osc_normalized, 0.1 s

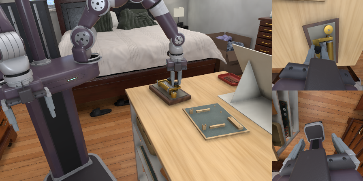R 336 -113 185, 0 0 -100, 0 -100 0, 94. L 285 545 78, 0 0 -100, -56 -83 0, 23. Base. Camera 925 -123 505, -75 49 -45, 58 81 -7

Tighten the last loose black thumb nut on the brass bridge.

[0.000, 0.000, 0.000, 0.000, 0.000, 0.000, -1.00, -0.002, 0.001, -0.002, -0.002, 0.004, -0.284, 0.75, 0.000, 0.000, 0.000]
